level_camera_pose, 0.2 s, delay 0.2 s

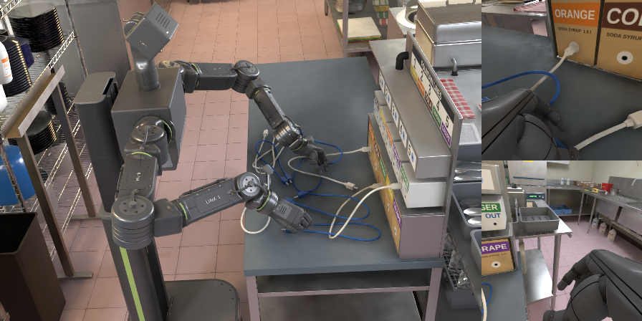R 78 966 1148, 37 82 44, 76 0 -65, 18, tips 12 18 105, 13 60 105, 6 37 62, -8 34 55, -18 33 50. L 187 1148 1629, 32 85 -42, -59 -17 -79, 13, tips 12 -21 104, 13 -58 106, 5 -36 62, -8 -35 54, -18 -33 50. Base. Camera 1178, -5 55 83, 100 9 0
R520742537537582544576500435018t500500500i500500500m500500500r500500500l500500500 L547787657532585458441483421013t500500500i500500500m500500500r500500500l500500500 B500500500

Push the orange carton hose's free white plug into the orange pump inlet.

R520742537537582544576500435017 L551782655536581454431490429015t500501500i500499500r500501501l500500499
